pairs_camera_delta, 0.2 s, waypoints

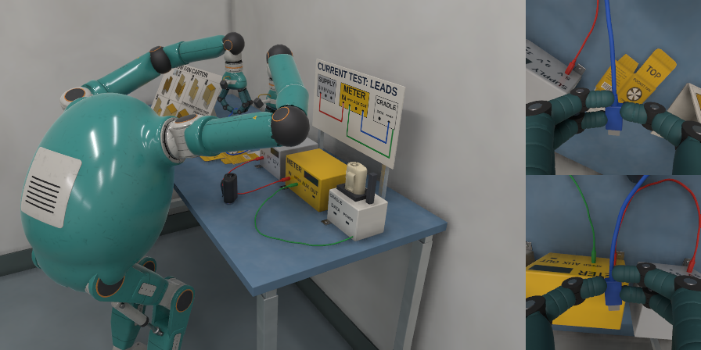R 46 -115 1337, 0 90 43, -60 -35 72, 8, tips 0 -15 129, 12 7 130, -12 13 131. L -97 -215 1540, -1 90 43, -88 -21 42, 8, tips 0 15 128, 12 -7 130, -12 -13 131. Base. Camera 668, 1 -90 -43

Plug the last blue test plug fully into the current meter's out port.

R: position x=+1 y=+1 z=+0 rotation rx=+0.0 ry=+0.0 rz=+0.0 grip=-8 thumb thumb_x=+0 thumb_y=+19 thumb_z=-14 index index_x=+0 index_y=-16 index_z=-10 middle middle_x=+0 middle_y=-18 middle_z=-10 | L: position x=+0 y=+0 z=-1 rotation rx=+0.0 ry=+0.0 rz=-0.1 grip=-8 thumb thumb_x=+0 thumb_y=-14 thumb_z=-8 index index_x=+0 index_y=+11 index_z=-7 middle middle_x=+0 middle_y=+13 middle_z=-7 | base forward=-4 left=-10 turn_left=-1.1
